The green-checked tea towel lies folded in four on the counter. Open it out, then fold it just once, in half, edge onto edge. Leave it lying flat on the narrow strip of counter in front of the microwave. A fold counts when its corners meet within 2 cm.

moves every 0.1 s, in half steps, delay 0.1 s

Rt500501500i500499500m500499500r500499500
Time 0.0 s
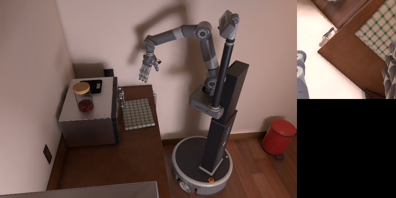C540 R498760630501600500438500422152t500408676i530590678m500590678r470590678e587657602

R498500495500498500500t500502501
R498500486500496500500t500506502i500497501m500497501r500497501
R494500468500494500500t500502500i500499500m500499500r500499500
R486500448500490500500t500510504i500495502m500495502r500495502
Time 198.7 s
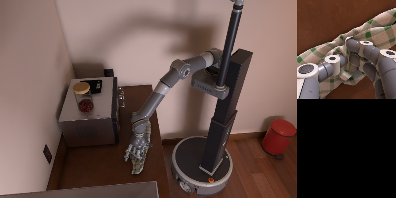C540 R478812473497600494437493423000t500490673i530508675m500514677r470594676e543687533

R501492503501502498500i500497499
R500482504
R500470504503502499500
R503460504503502499500t500508497m500490497
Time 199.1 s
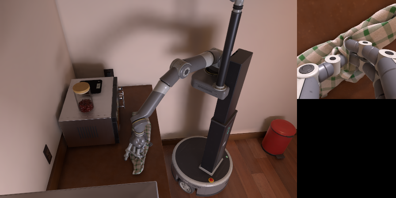C540 R478809473497600495436494424000t500490673i530506675m500513677r470594676e543686533

R504456505504502497500
R499454506i500498500
R498454508502504496500m500489496
R498452508t500509496
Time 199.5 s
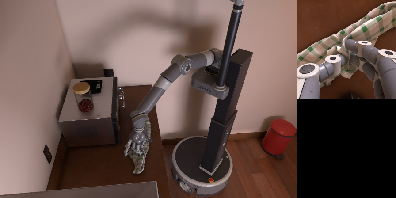C540 R478800474498600496434496425000t500491674i530505675m500513678r470594676e544680534

R501452507504502497500i500498499
R502452505504502497500m500488496
R503456504503504499500
R502458505503504499500
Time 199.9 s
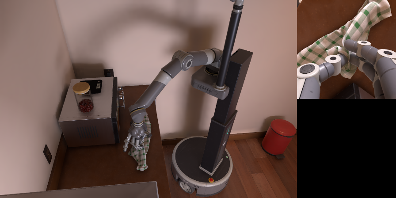C540 R478789476500600498433498426000t500491674i530504674m500513678r470594676e545673535

R502462505
R502468505501502498500
R503478504
R499486502501500498500
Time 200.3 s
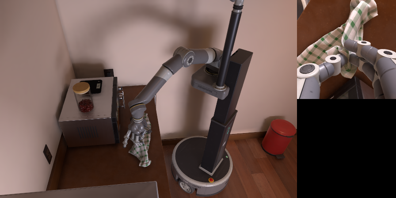C540 R479782477501600499431500428000t500490674i530504674m500513678r470594676e547668536

R500492500
R500498500
hold
hold
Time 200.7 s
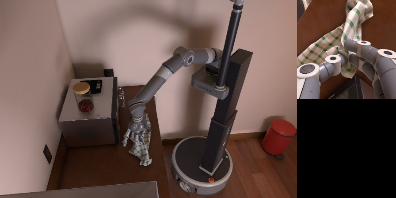C540 R478780477501600499431500428000t500490674i530504674m500513678r470594676e547668536

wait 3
R502494501t500511495i500497499m500487495
R503490504t500514494i500495498m500485494
R501482507499502502500t500514493m500484493
R502476510t500515493
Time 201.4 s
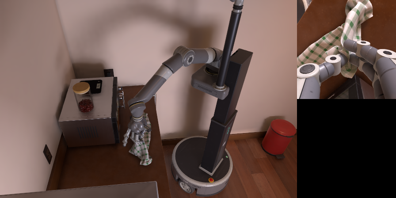C540 R479779477501600499431500428000t500491674i530502674m500513678r470594676e547667536

R503466511499502502500i500497499m500483493
R504462513
R503454515497502501500
R504450518497502501500
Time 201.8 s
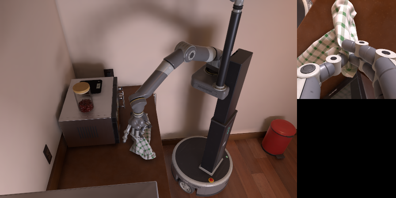C540 R479773479500600498430499429000t500491674i530499673m500513678r470594676e549660539

R502442521498502504500
R503436524498502504500
R503434524497502501500
R501434523497504501500
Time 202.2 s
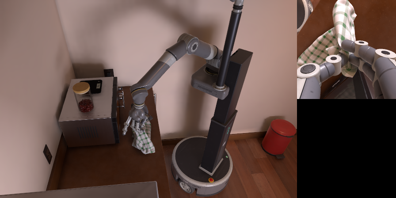C540 R480760484497600496429495430000t500491674i530499673m500514678r470594676e553649544

R501432523499504502500
R503428524498502504500
R502426526496502503500
R502426526497504501500
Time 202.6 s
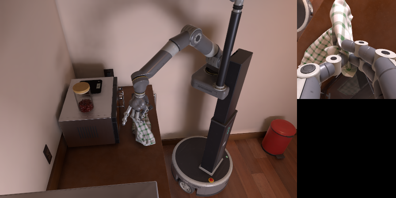C540 R480745489495600494428492431000t500491674i530499673m500514678r470594676e558639550

R499430524499504502500
R500436522499502502500e528470516
R503440520499502502500
R506442519500504504500
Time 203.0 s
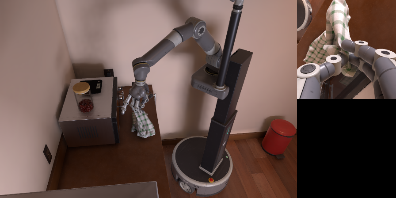C540 R480731494493599492426490433000t500491674i530499673m500514678r470594676e563632556

R504444522
R503446524501502503500
R501444525500504504500
R500440527500504504500m500482493
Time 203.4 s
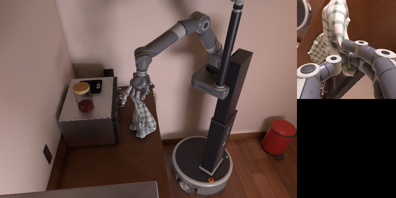C540 R481717499490599492425487435000t500491674i530499673m500514678r470594676e569626560

R501438528500504504500t500515493
R503440529500502504500
R502442530500502504500
R502442530500504504500
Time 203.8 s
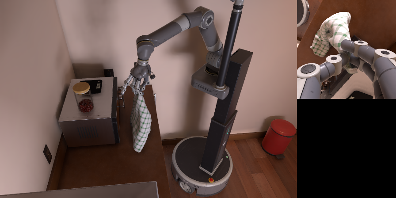C540 R481704505486599491424483437000t500492674i530498672m500514678r470594676e574621565

R503442529499504506500i500499500
R503440529499504506500
R502440530499504506500m500481493
R501440532499504506500
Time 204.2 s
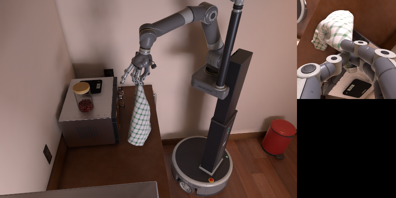C540 R481691511481598491423479439000t500492674i530498672m500514678r470594676e580617570

R500442531499504506500
R500442531499502506500t500515492
R500444531499502506500
R501446530499504506500
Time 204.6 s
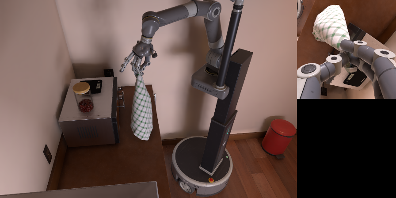C540 R481678518475596490423475441000t500492674i530497672m500514679r470594676e585613575

R502448530499504506500
R501448532499504506500
R500450531499504506500
R501450530499504506500
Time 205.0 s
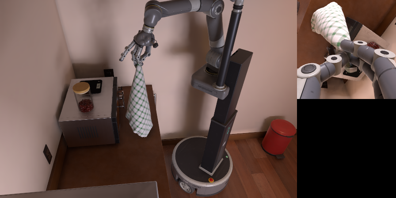C540 R481666525470595490423470444000t500492674i530497672m500514679r470594676e590611579

R501452530499504506500
R498450530498504508500
R497450532498504508500
R496450534498504508500
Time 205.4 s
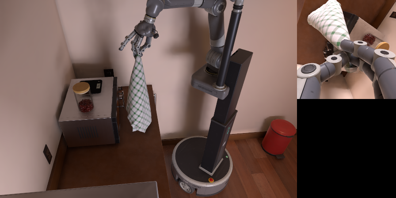C540 R480655532465593490423465447000t500492674i530497672m500514679r470594676e594610583

R498448535497504510500
R500448536497504510500
R501450537497504510500
R500454536497506510500
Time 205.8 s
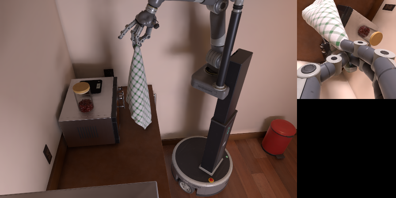C540 R480645538459590489424459449000t500492674i530497672m500514679r470594676e598609586

R498454535497506510500
R498454535497504510500
R500456536497504510500
R500458536497504510500
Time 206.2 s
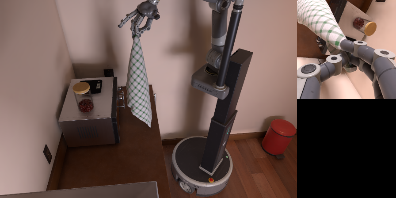C540 R479633547451586489426452454000t500492674i530497672m500514679r470594676e601608589

R498460530497504510500
R498460526497504510500
R499464524498504508500
R500468522496502507500
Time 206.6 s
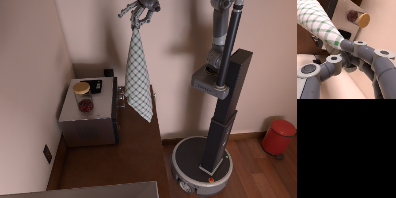C540 R479625553445583488428446457000t500492674i530497672m500514679r470594676e605607592

R499474520497502505500
R499480515498502504500
R498486508498502504500
R497492505
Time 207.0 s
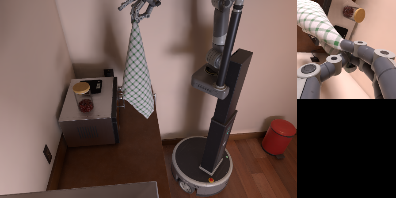C540 R478618559441580488430442459000t500492674i530497672m500514679r470594676e606607593

R499496502
R500498500
hold
hold
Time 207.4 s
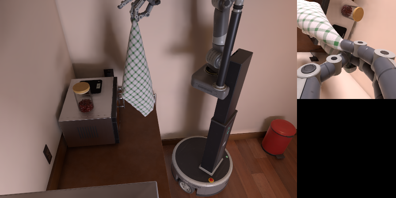C540 R478616559440579488430441460000t500492674i530497672m500514679r470594676e606607593

hold
hold
hold
hold
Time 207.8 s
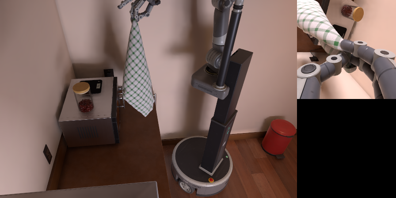C540 R478616559440579488430441460000t500492674i530497672m500514679r470594676e606607593

hold
hold
hold
hold
